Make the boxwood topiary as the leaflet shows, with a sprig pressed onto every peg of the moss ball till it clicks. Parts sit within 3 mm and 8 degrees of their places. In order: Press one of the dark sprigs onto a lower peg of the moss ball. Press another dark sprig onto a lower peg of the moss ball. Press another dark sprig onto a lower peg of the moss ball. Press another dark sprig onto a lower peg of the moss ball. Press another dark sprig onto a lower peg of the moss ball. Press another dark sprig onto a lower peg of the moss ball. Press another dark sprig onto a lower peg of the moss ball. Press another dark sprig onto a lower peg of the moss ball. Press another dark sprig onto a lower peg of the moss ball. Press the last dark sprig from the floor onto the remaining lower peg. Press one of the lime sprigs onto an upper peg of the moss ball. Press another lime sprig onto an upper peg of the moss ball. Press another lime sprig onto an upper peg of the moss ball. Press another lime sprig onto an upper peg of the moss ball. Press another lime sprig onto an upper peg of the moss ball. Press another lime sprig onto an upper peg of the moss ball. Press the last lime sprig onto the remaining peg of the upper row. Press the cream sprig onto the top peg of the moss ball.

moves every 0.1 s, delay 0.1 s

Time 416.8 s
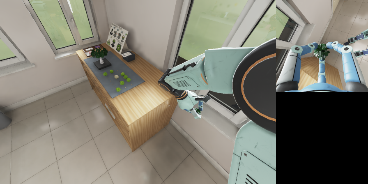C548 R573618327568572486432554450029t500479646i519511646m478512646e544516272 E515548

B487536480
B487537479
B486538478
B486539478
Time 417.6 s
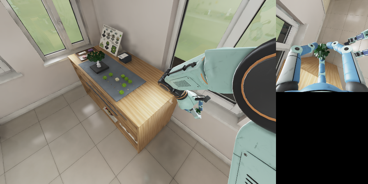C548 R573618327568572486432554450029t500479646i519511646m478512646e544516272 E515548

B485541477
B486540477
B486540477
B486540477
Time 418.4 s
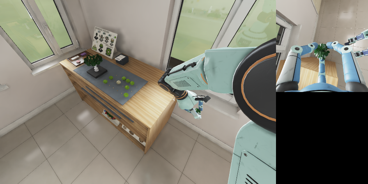C548 R573618327568572486432554450029t500479646i519511646m478512646e545516272 E515548

B488535480
B488534481
B488533481
B488532481
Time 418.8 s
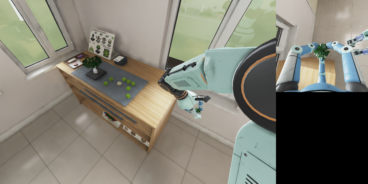C548 R573618327568572486432554450029t500479646i519511646m478512646e544516272 E515548

B489530483
B490528485
B491526485
B491523486
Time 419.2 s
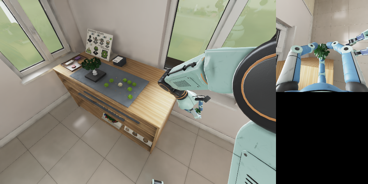C548 R574618327568572486432554450029t500479646i519511646m478512646e545516272 E515548

B492522487
B493520489
B493518490
B494515492
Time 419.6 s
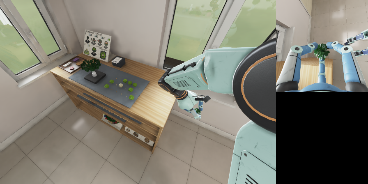C548 R574618326568572486432554450029t500479646i519511646m478512646e545516271 E515548

B495512493
B496510494
B497508495
B498506497
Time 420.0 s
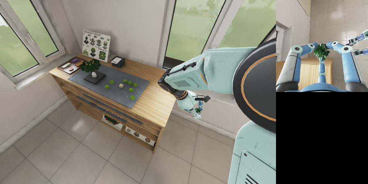C548 R574618327568572486432554450029t500479646i519511646m478512646e545516272 E515548

hold
hold
B500501499
B500503499
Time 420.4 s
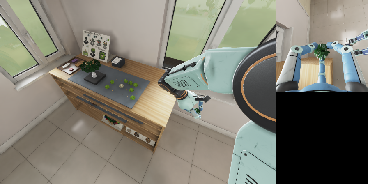C548 R573618327568572486432554450029t500479646i519511646m478512646e544516272 E515548

B501505499
B501506500
B501507499
B501508499
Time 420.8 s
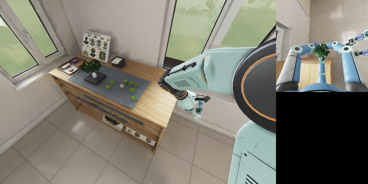C548 R573618326568572486432554450029t500479646i519511646m478512646e545516272 E515548

B501509499
B502511499
B502513498
B502514498
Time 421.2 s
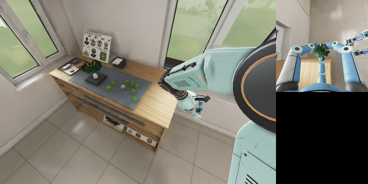C548 R573618327568572486432554450029t500479646i519511646m478512646e544516272 E515548

B502515498
B502517498
B503518498
B503519498
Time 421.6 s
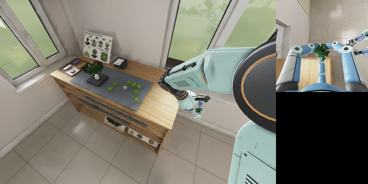C548 R573618327568572486432554450029t500479646i519511646m478512646e545516272 E515548

B503520498
B503522497
B503523497
B503524497
